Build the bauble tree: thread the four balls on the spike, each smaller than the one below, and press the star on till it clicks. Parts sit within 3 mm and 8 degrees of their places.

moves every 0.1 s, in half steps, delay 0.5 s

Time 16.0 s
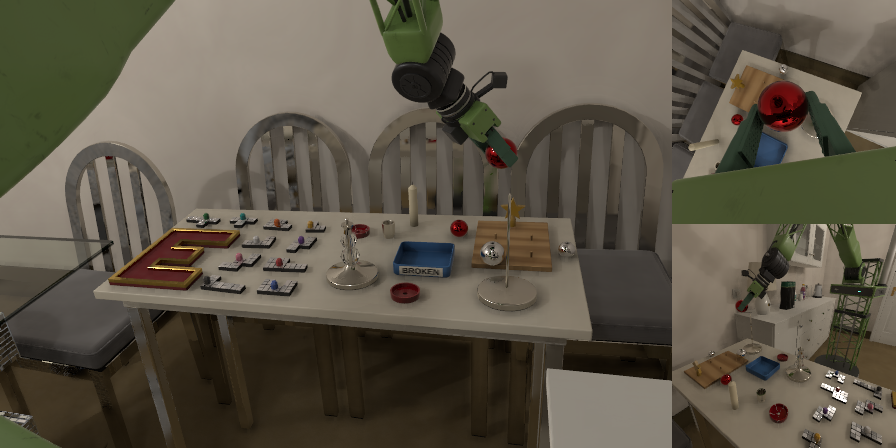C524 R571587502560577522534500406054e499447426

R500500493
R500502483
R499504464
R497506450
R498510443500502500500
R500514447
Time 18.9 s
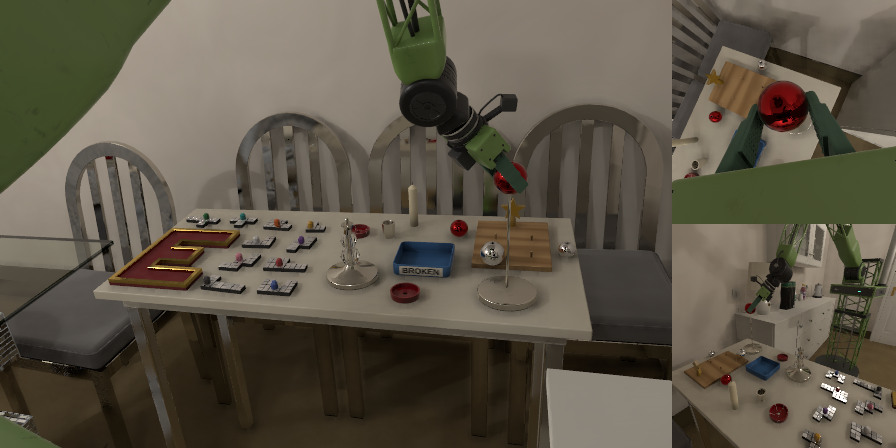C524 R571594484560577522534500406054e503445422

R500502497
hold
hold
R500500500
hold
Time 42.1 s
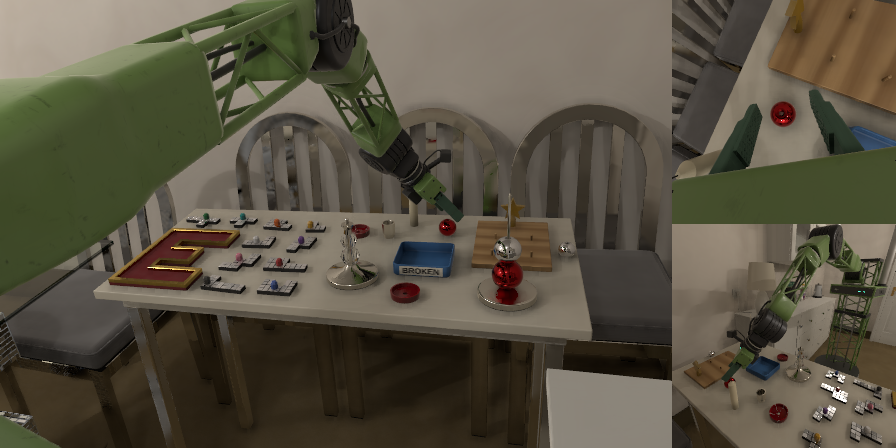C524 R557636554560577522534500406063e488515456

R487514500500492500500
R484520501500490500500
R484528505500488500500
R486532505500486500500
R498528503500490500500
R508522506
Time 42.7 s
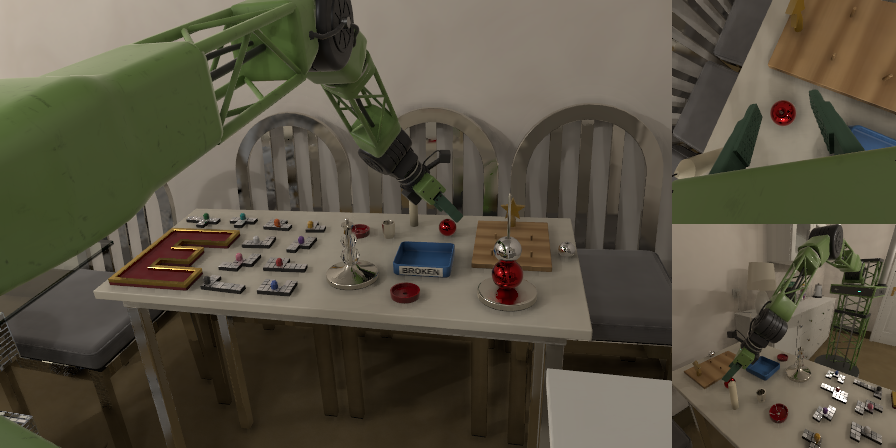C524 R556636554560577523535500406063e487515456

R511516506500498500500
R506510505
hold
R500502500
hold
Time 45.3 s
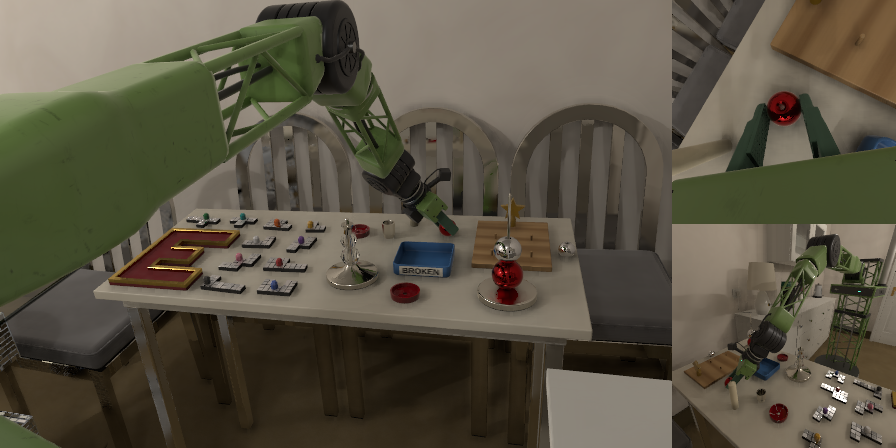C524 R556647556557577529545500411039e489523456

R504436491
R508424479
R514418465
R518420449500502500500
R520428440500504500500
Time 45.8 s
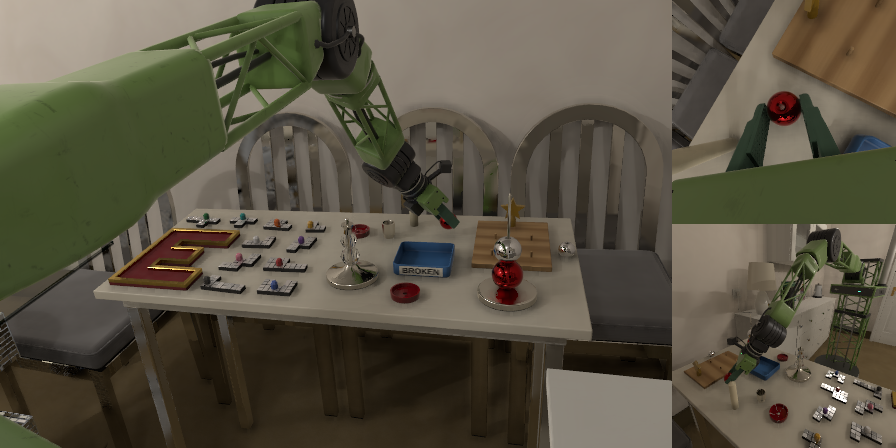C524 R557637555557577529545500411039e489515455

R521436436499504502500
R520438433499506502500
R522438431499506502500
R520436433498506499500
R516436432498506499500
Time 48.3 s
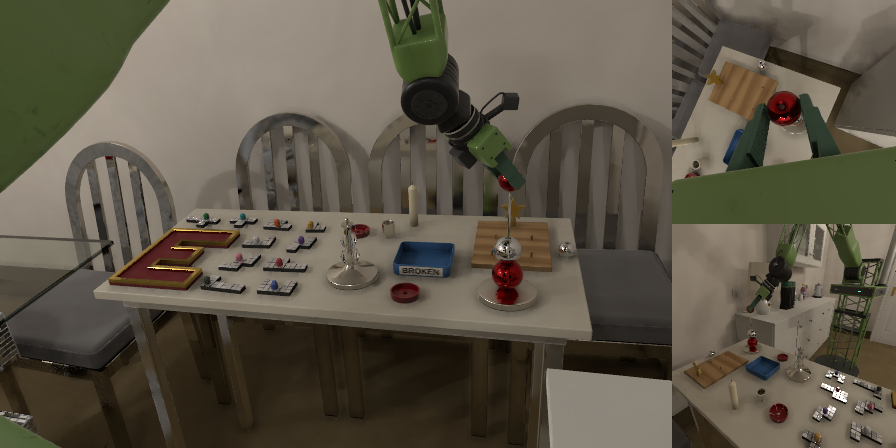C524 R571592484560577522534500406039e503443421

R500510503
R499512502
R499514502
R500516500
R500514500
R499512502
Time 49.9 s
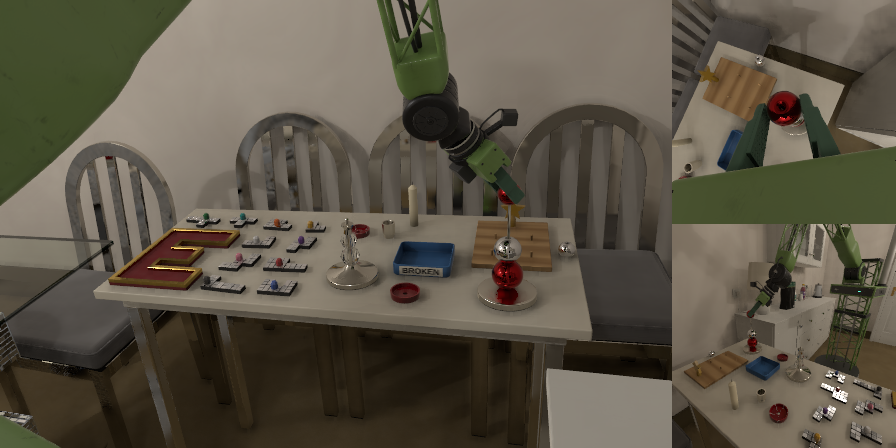C524 R571599484560577522534500406039e505449424

R500520500
R500524500
R502528501
R502530501
R500532500
R498532499
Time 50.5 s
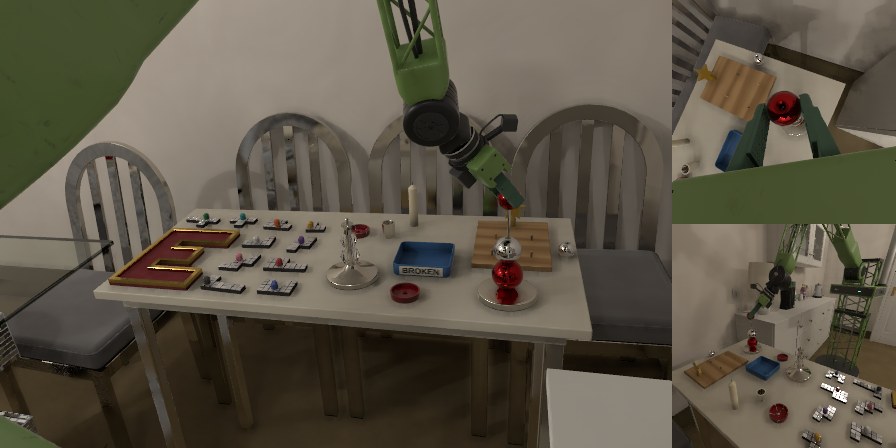C524 R571603484560577522534500406039e506451425

R500528500
R500524500
R500520500
R500516500
R500512500
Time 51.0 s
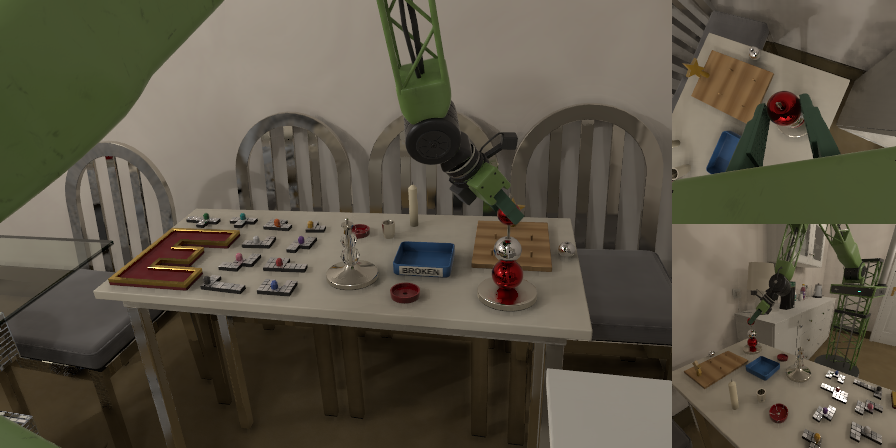C524 R571610484560577522534500406039e507458428

R498508499
hold
hold
hold
R500500500500500500518
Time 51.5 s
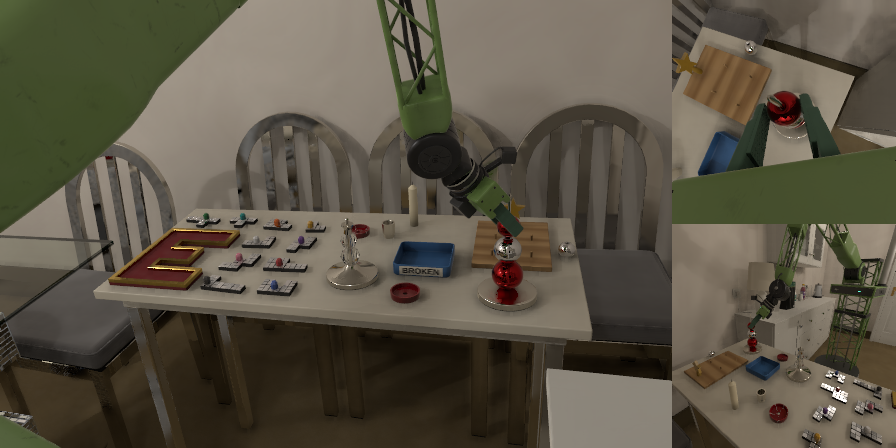C524 R571616484560577522534500406039e508462429

hold
hold
hold
hold
hold
R499494502
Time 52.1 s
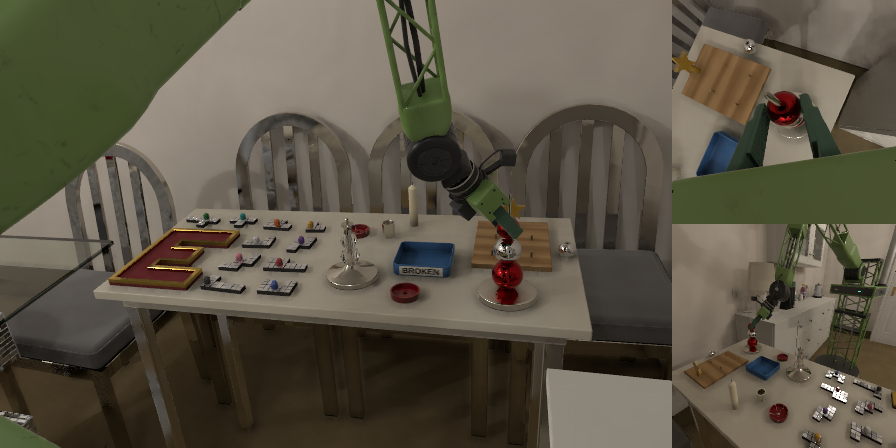C524 R571616484560577522534500406046e508462430

R497488500
R496476499
R494464498
R492448497
R491438496
R492424497
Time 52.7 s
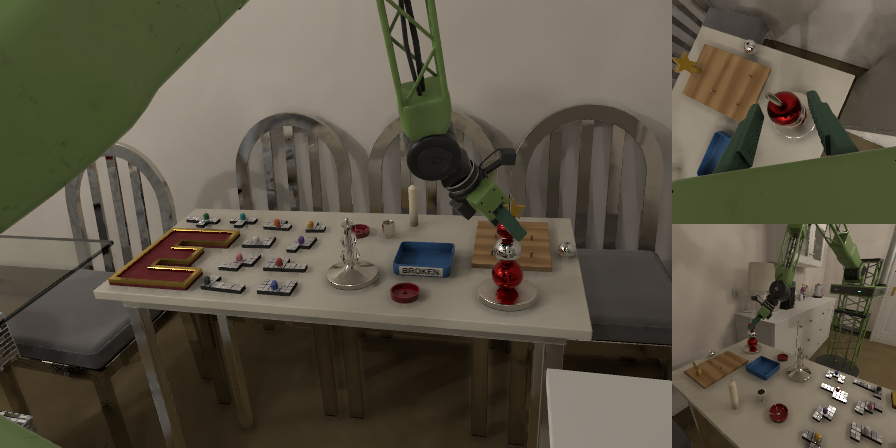C524 R571615484560577522534500406057e508461429

R493418502500502500500
R502424527500506500500
R516442552500512500500
R527474570498516499500
R534496578498518499500
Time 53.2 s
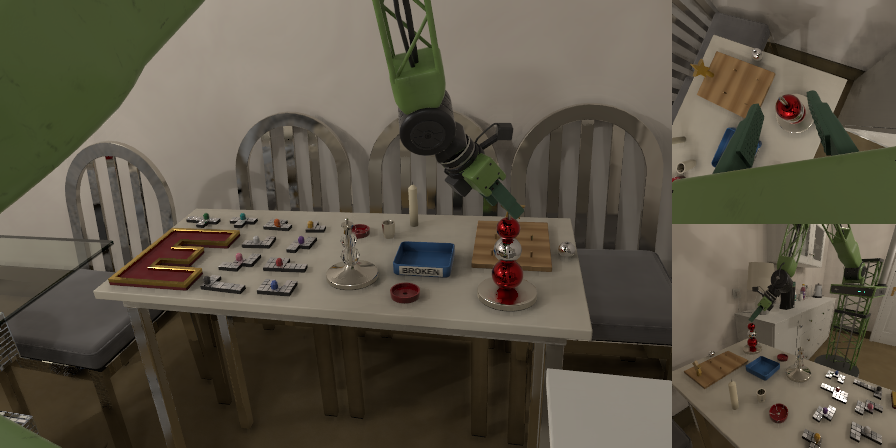C524 R569600484560577522534500406057e504449424

R538512579500520500500
R542520577500520500500
R542536567501520498500
R539554554501520498500
R536572539501520498500
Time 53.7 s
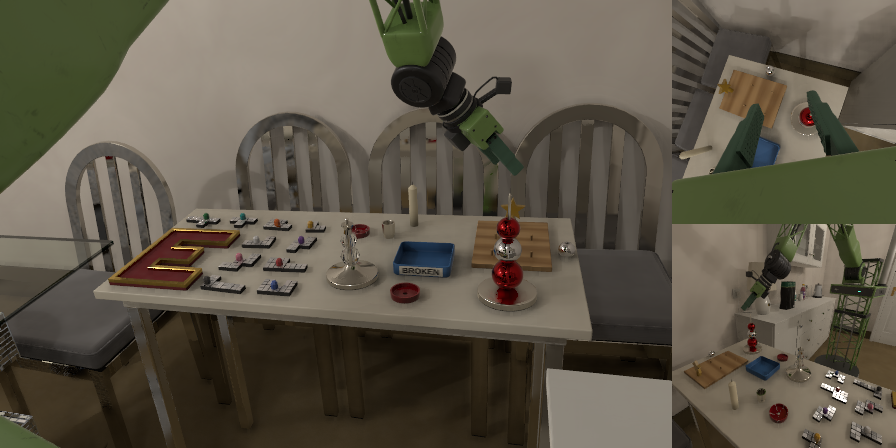C524 R574588497562577515523500403057e500448426

R532582527501520498500
R529588522501520498500
R527590520500518500500
R527588518500512500500
R529586514
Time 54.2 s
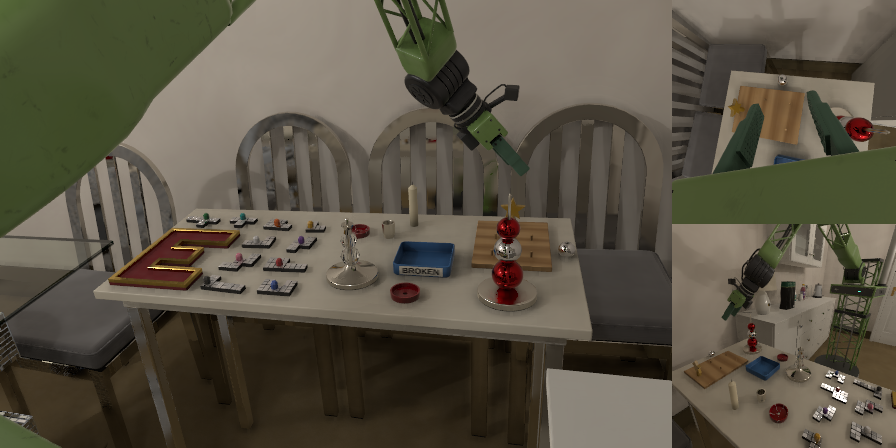C524 R584599514564577503504500400057e504473437

R536574509501502498500
R540562503
R538548499
R531534496
R521520496
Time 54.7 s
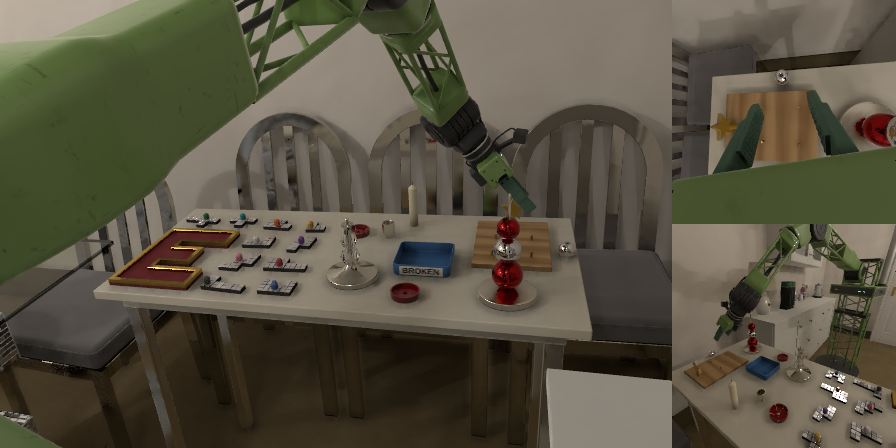C524 R592625519563577494491500400057e509501444

R514510498
R507506498
hold
hold
hold
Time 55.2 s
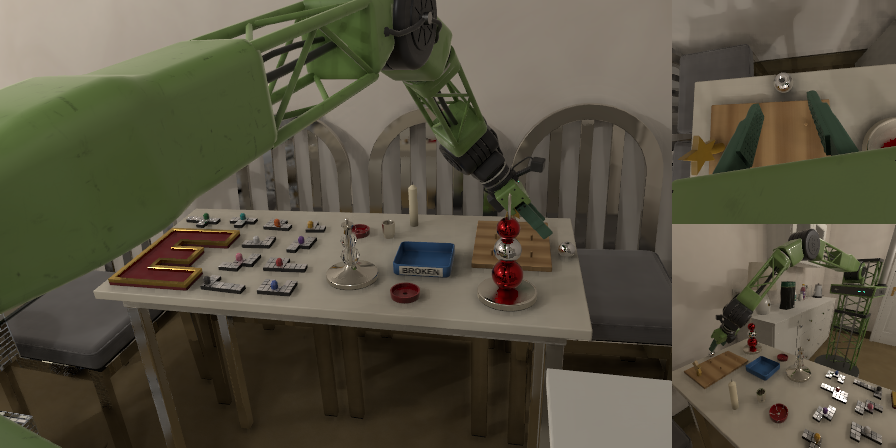C524 R600635519563577494490500400057e514516443

R504506501
R510514500
R520526497
R529532494
R534536495
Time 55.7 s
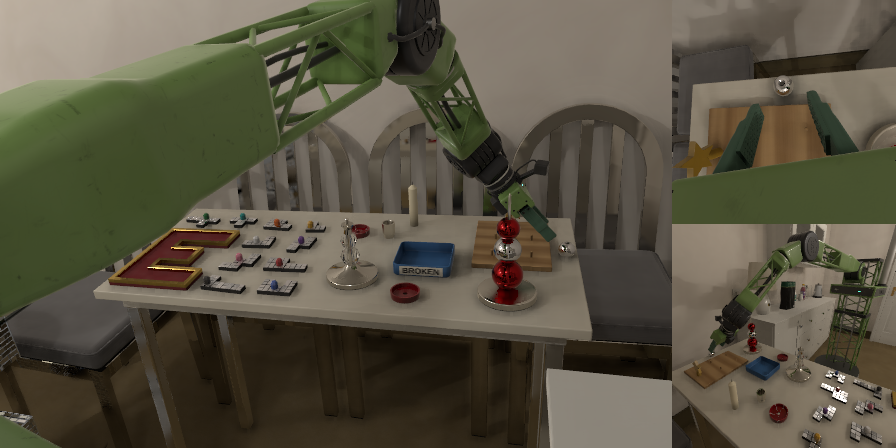C524 R601635518564577494490500400057e515517443

R532536497
R526526499
R517516498
R508506499
hold
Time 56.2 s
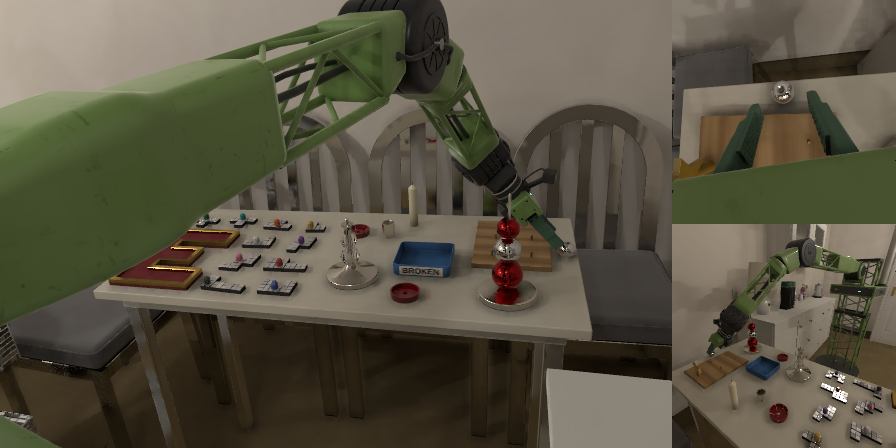C524 R607642517563577494490500401057e518526442

hold
hold
R506504499500500500486
R510508500
R508508499
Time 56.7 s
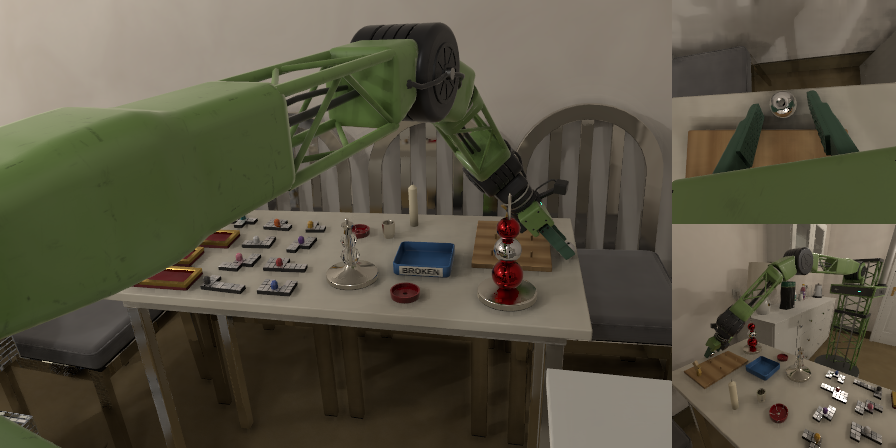C524 R611646517564577494490500400057e520532441

hold
hold
hold
hold
hold
hold
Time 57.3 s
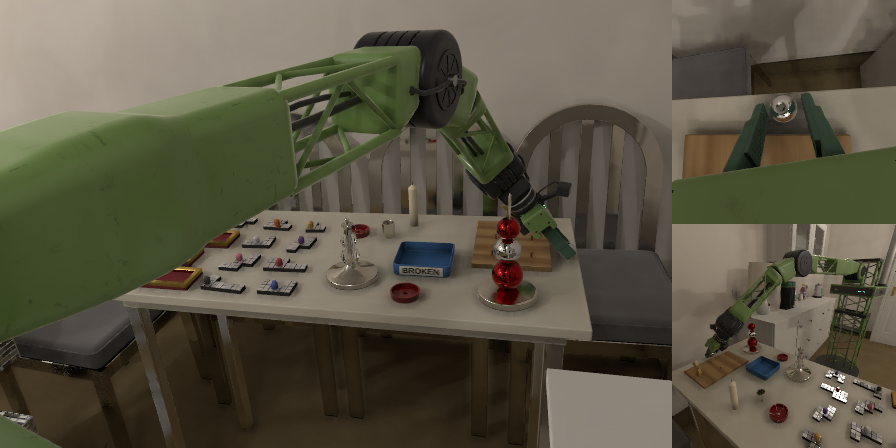C524 R612648517563577494490500400043e521534440

hold
hold
R500500503500500500485
hold
R500502500
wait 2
R500500500500500500496
hold
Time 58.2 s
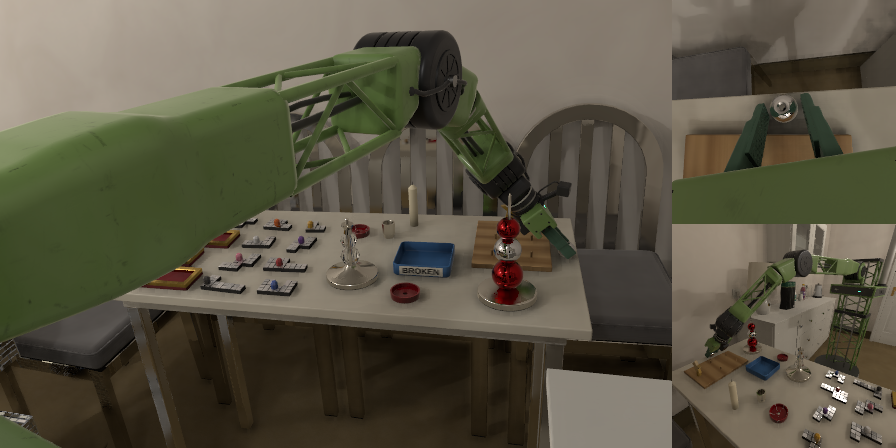C524 R612647517564577494490500400032e521534441

hold
R497494500
R497488500
R494476501
R490466500
R484448501
R482436501
R473426500
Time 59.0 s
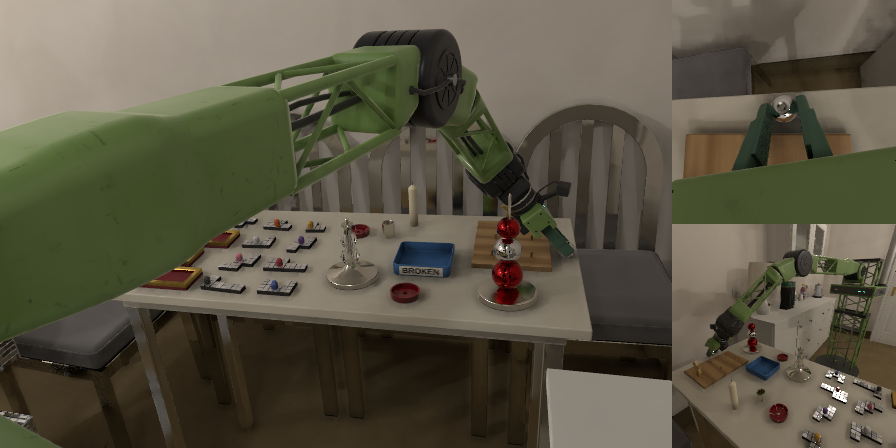C524 R612646517564577494490500400031e520533441

R466418499
R459412494
R456412489
R453414490500496500500
R453416490500490500500
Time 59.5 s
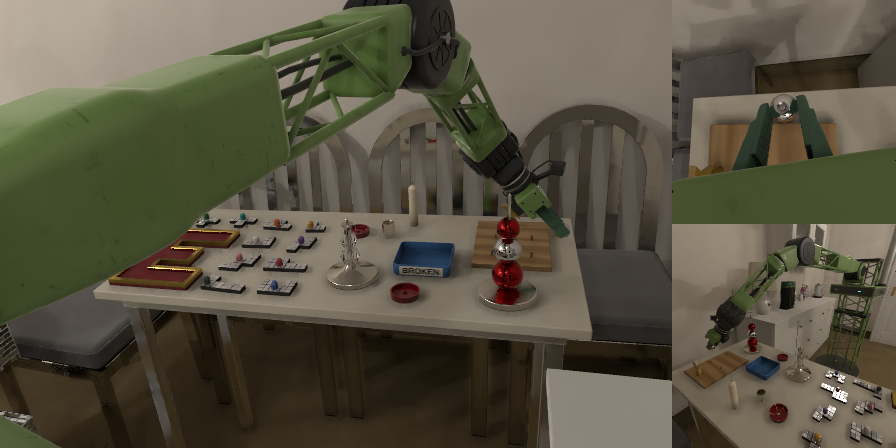C524 R607632517564577494490500400031e518516441

R454420488499484502500
R455422484499478502500
R451424478499474502500
R447428470500474500500
R451442456500476500500
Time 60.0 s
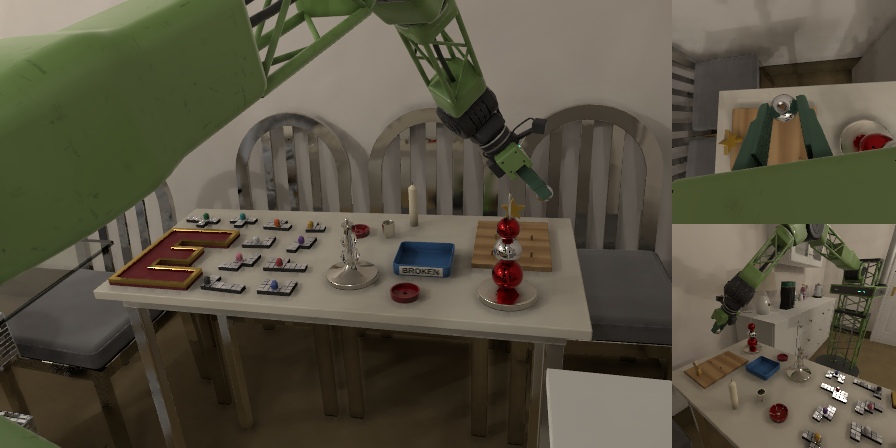C524 R594607515564576498496501400031e510488439

R454458441499476502500
R461478428499476502500
R464492425499478502500
R467504428499484502500
R469510432500492500500
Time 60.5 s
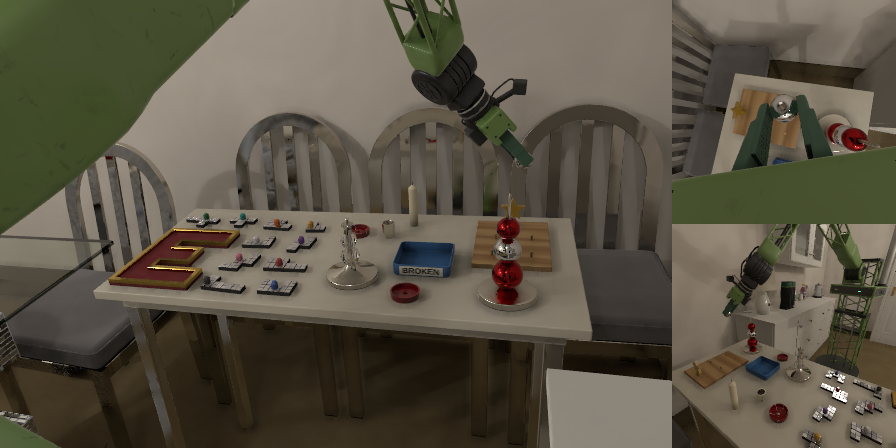C524 R581589506563576513519501402031e503459431

R478518446
R489524464
R497526480
R500520493
R500512500
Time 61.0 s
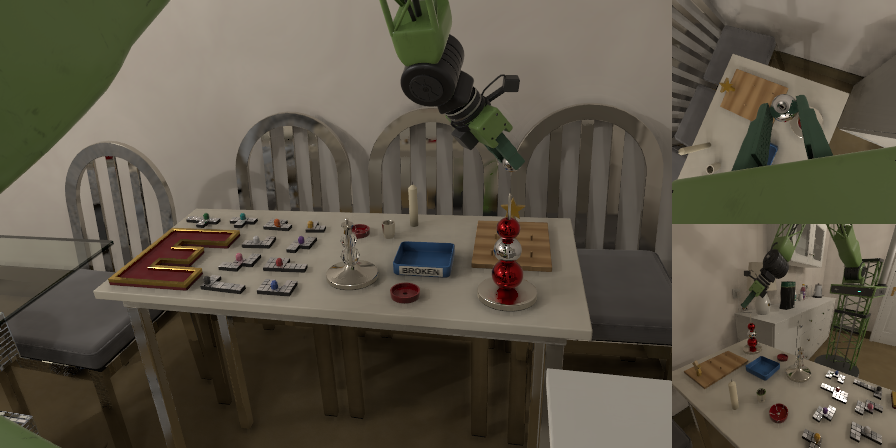C524 R573588489561577522533501406031e502443421

R500506500
hold
hold
R500502500
R502506501
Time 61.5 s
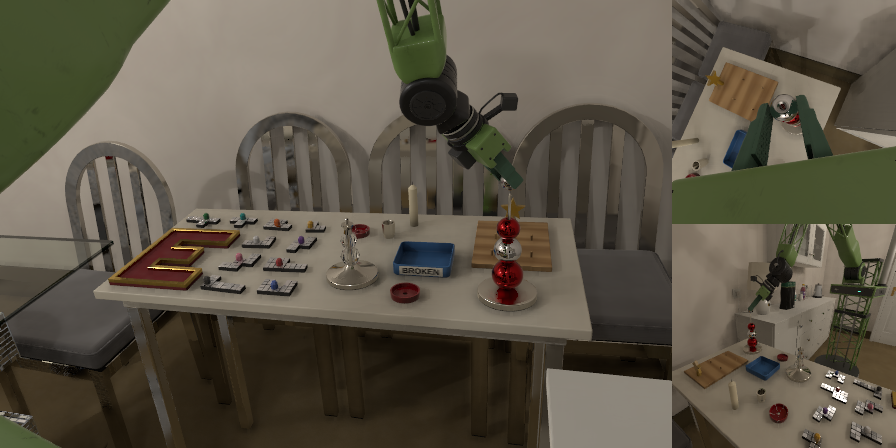C524 R571593484561577522533500406031e503444421

R502510501
R500512500
R498514499
R500516500
R500518503
R500518503
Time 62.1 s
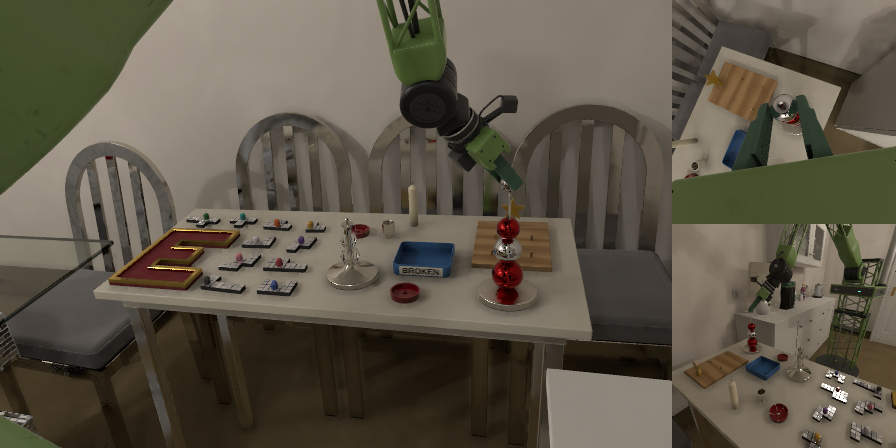C524 R571594484561577521533500406031e504445422

R500518503
R502518501
R502518501
R502516501500498500500
R502516501
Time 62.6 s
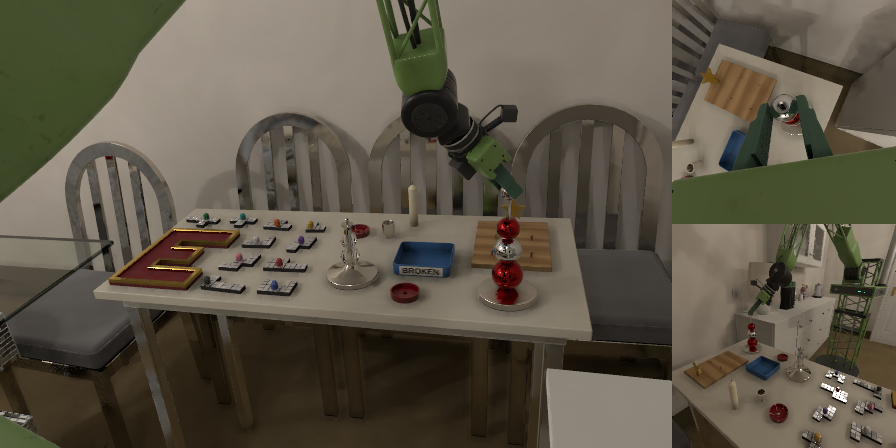C524 R571598484561577521533500406031e505448424

R502516501
R500516500
R500514500
R500512500
R501508498
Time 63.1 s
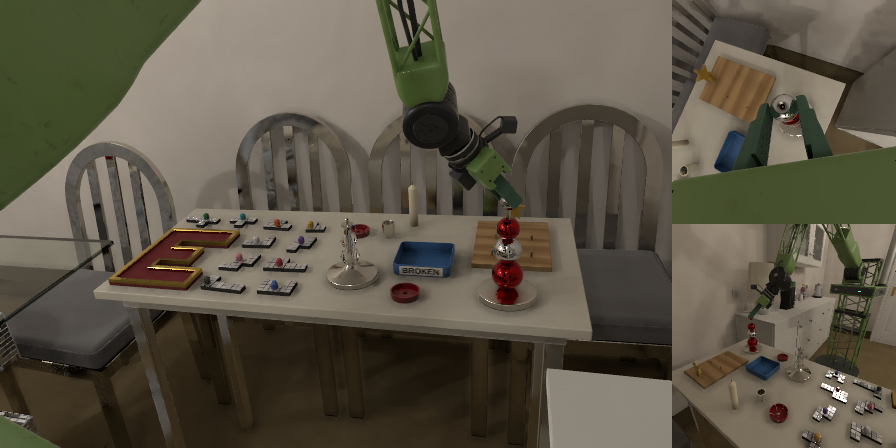C524 R571603484560577522534500406031e506452425

hold
hold
hold
R500500500500500500520
hold
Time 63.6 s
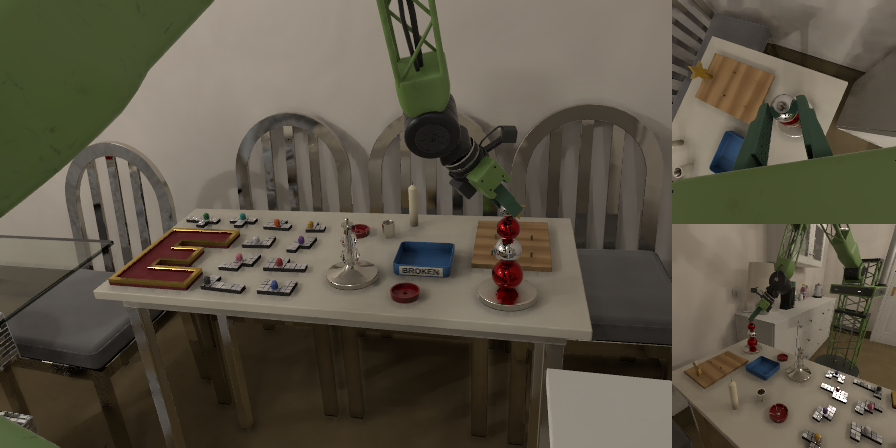C524 R571606484560577522534500406031e507454426

hold
hold
hold
hold
hold
hold
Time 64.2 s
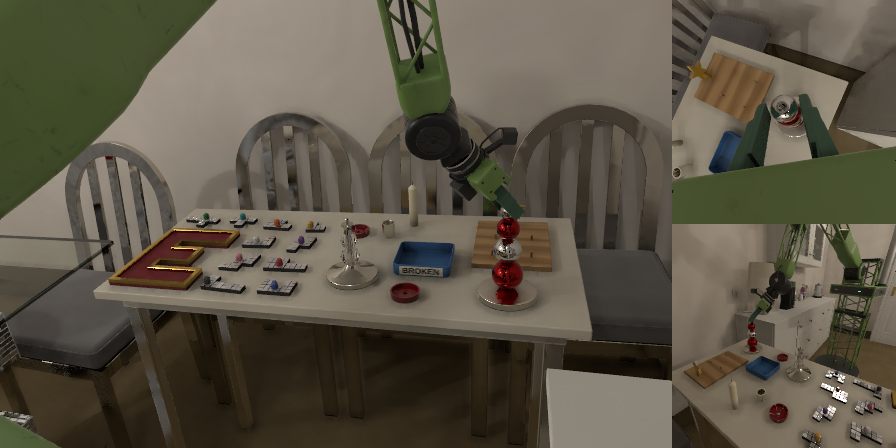C524 R572607484560577522534500406052e507454426

R499494502500500500525
R497488500
R494474501
R493462502
R496446502
R496436502
R500432507
R504436518
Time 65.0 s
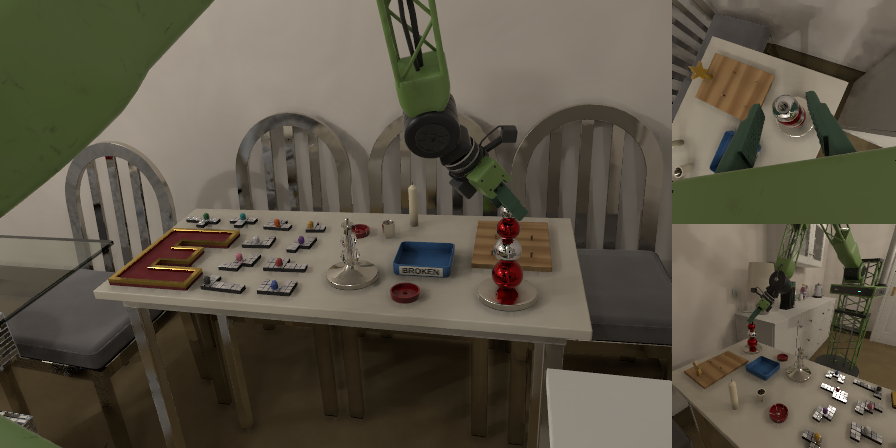C524 R571605484560577522534500406066e506452426

R513454540499496502500
R520474560499492502500
R526496569499484502500
R527506570496476502500
R530506570496472502500
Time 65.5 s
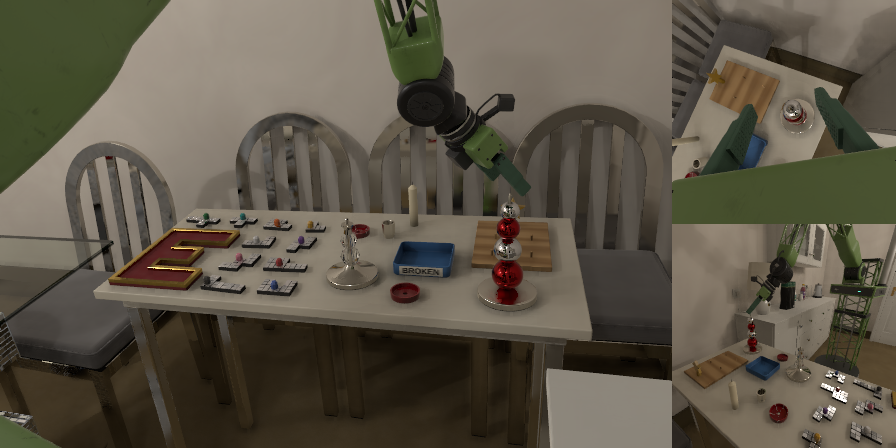C524 R570589486560577522534500406076e501441420

R529508572498472503500
R525508566498474503500
R521508558498476503500
R518508553499478502500
R515510546499482502500
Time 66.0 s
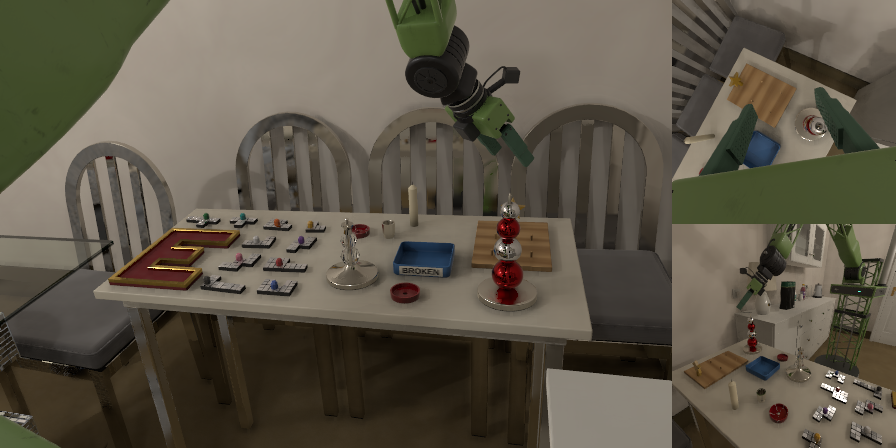C524 R577585504555579529549498413076e504447423

R513512542499484502500
R513510540499484502500
R515512536499484502500
R516516532498484503500
R518518533498484503500
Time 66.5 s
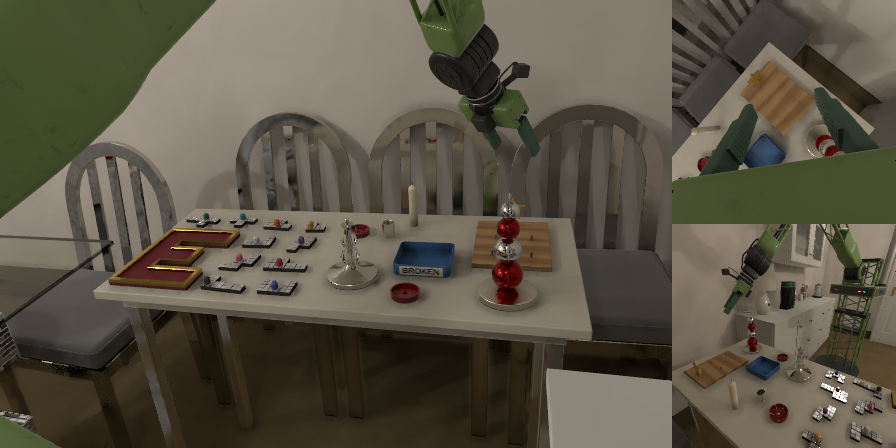C524 R582588519546581537565498424076e509456426

R515518534499484502500
R512524534499482502500
R510530533499480502500
R510538533499480502500
R508548533498478503500
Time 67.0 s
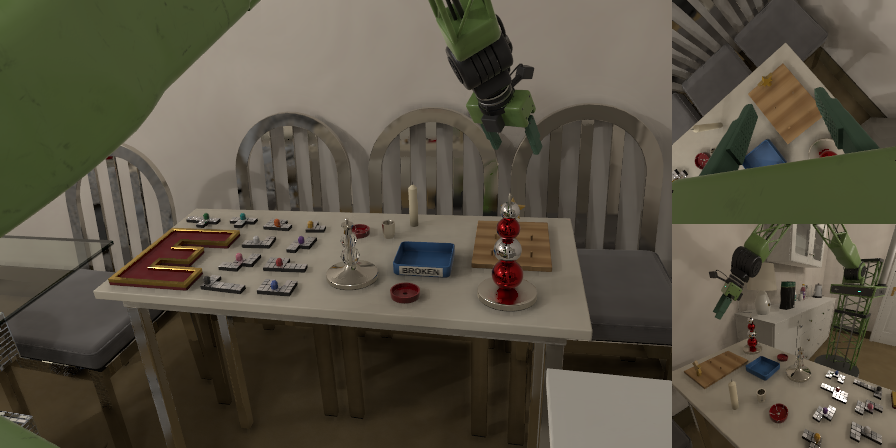C524 R586591528539582541575498433076e514465428

R503560532498474503500
R504566531498472503500
R506566529498472503500
R506564529498474503500
R502560527498476503500
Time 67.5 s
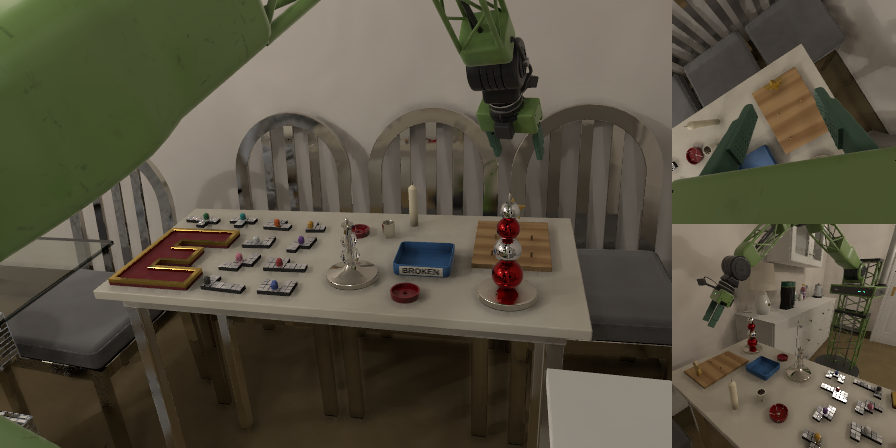C524 R589599537530584545585498447076e519480431

R500548523499486502500
R501536518500494500500
R502524514
R504516508
hold
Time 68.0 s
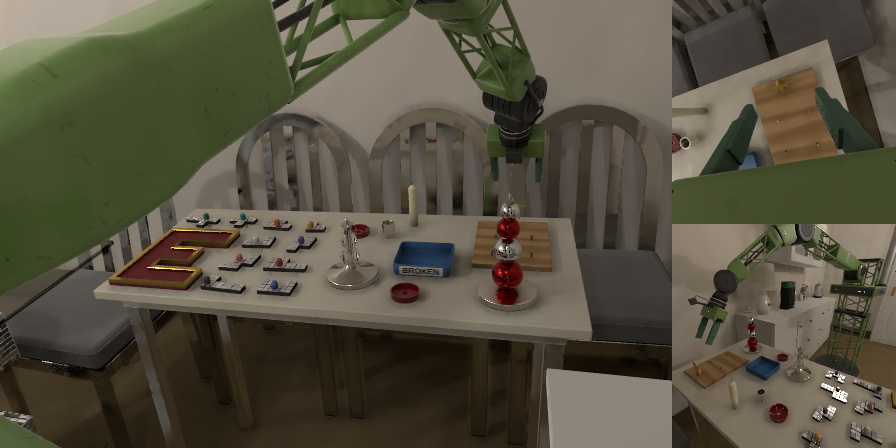C524 R591616545516586548595500469076e525502434

hold
hold
R500504500500500500490
R499512504
R502520511
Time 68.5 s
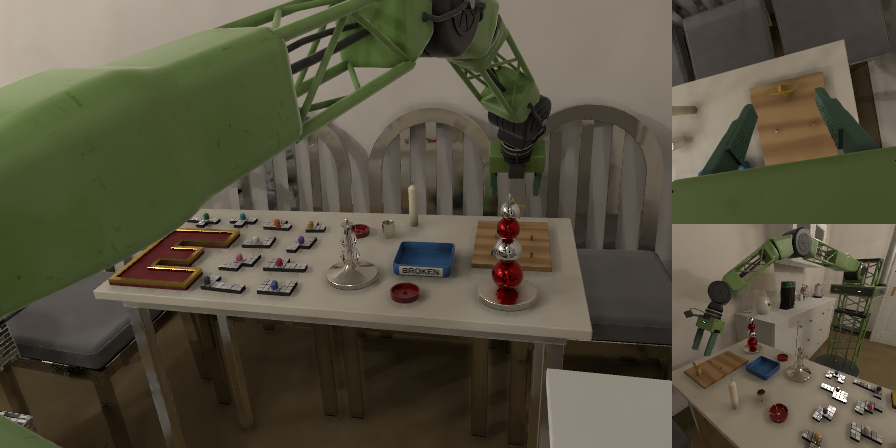C524 R591624549513587548597500474076e525512436

R504528518
R504534521
R503540522
R504536521
R504532518
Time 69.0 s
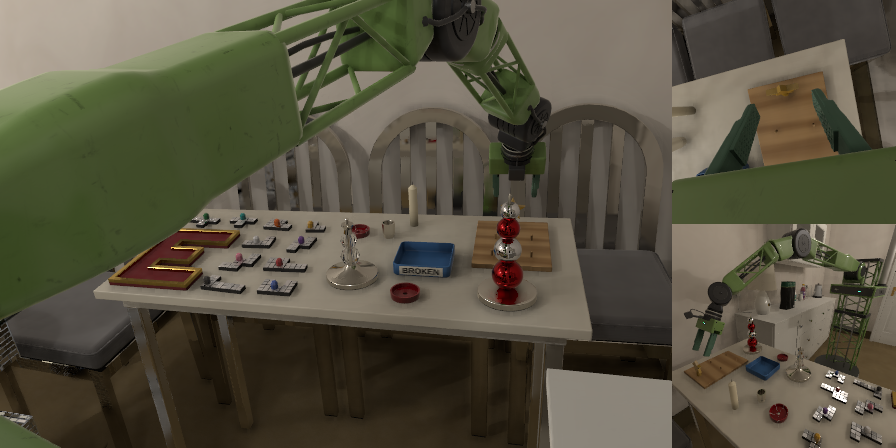C524 R591626549513587548597500474066e525515436

R505520514
R504512508
hold
R502500501
hold
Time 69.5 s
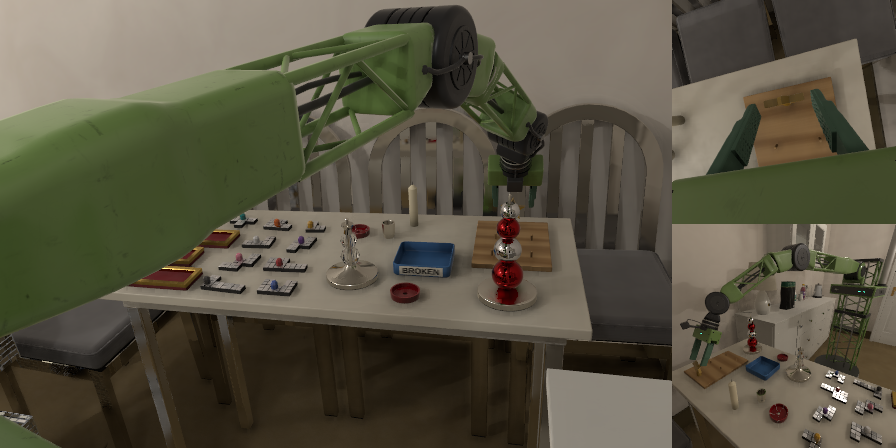C524 R592635555513587548597500474066e525532438

hold
R500508503
R501512506
hold
hold
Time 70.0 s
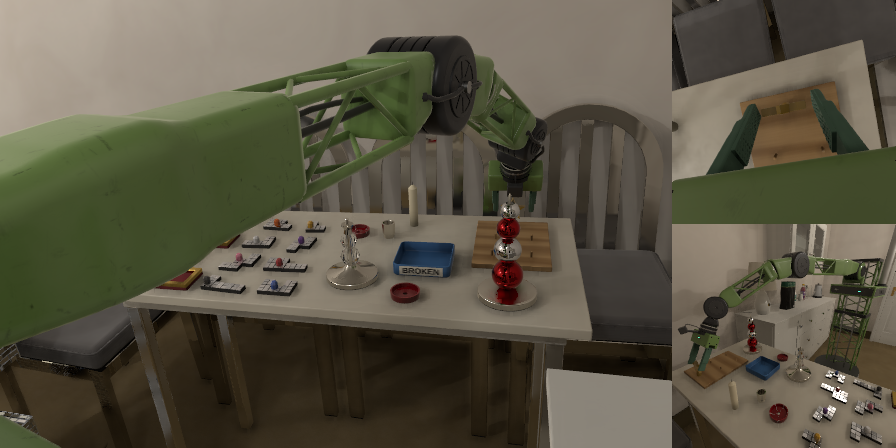C524 R593637556513586548597500474066e525536438

R500498500
hold
hold
hold
R500500500500500500479
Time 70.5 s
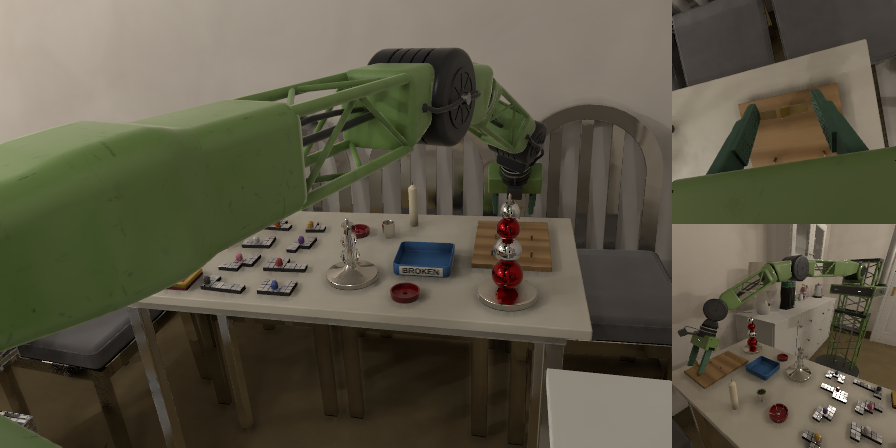C524 R593638557513586549597500474066e525539438

hold
hold
hold
hold
hold
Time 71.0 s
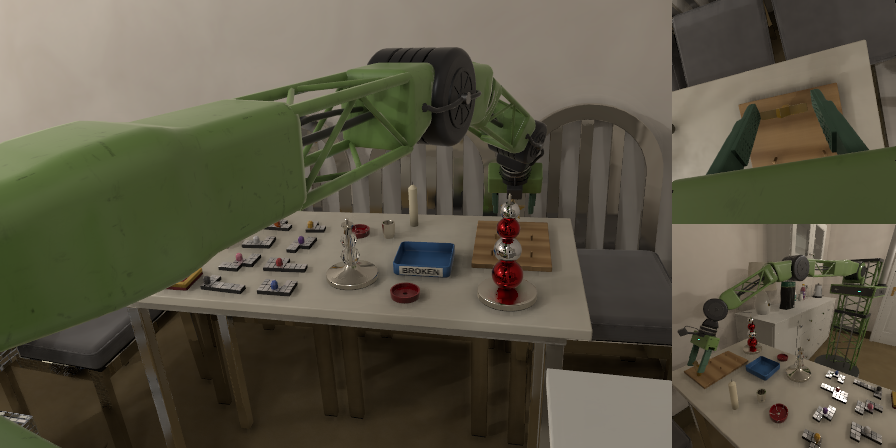C524 R593638557513586549597500474066e525539438

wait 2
R502494501
R502488501
R502478501
R503468500
R501456498
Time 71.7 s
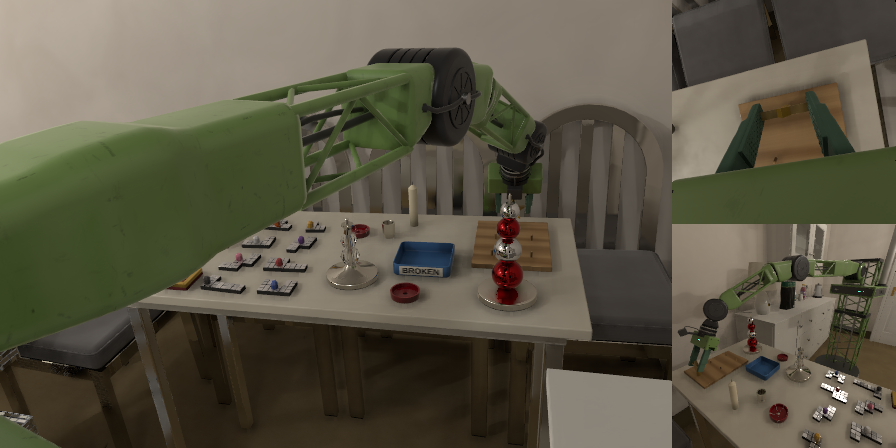C524 R593638557513586548597500474053e525539438

R500446497
R501432496
R502428491
R498424483
R492422477
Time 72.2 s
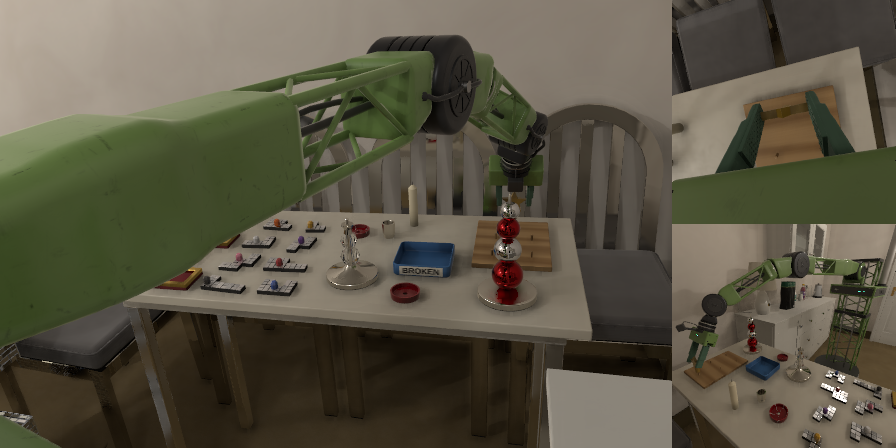C524 R593632557513586549596500474053e525533438

R487424470
R485428464
R483434460
R485436456
R484438455
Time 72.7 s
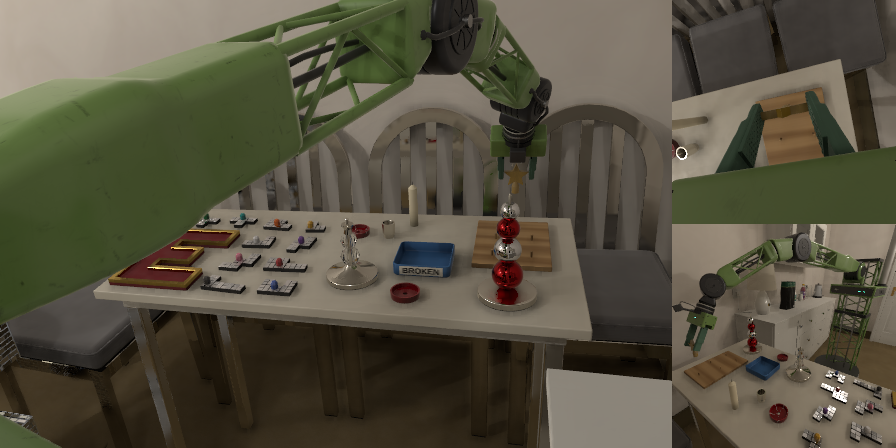C524 R593613554513586549596500474053e525510436

R482440454
R478440449
R476446442
R476456435
R478468429
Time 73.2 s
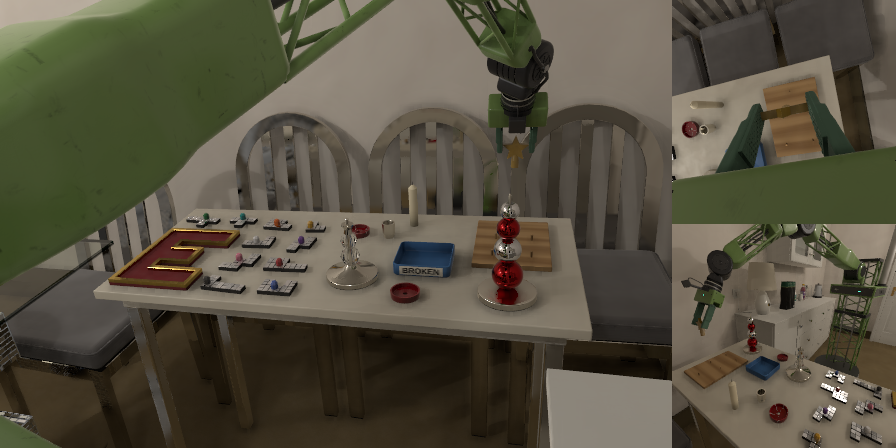C524 R589595543513586549596500474053e522483430

R478482426
R476490425
R474496421
R477502418
R478502419
